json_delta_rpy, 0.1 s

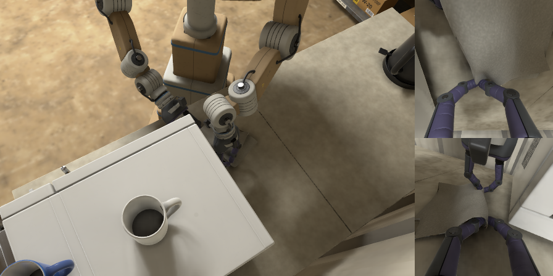R 454 109 902, 45 79 -40, 89 -43 15, 0, tips 0 -6 147, 0 10 148. L 493 228 904, 11 27 -96, -86 50 5, 0, tips 0 -3 143, 0 -18 145. Camera 892 197 1837, -43 -6 -90, -24 97 5

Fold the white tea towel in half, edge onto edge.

{"right": {"position": {"x": -0.4, "y": -0.6, "z": 1.9}, "rotation": {"roll": -1.7, "pitch": -3.0, "yaw": 1.6}}, "left": {"position": {"x": 0.0, "y": -0.9, "z": 0.1}}}
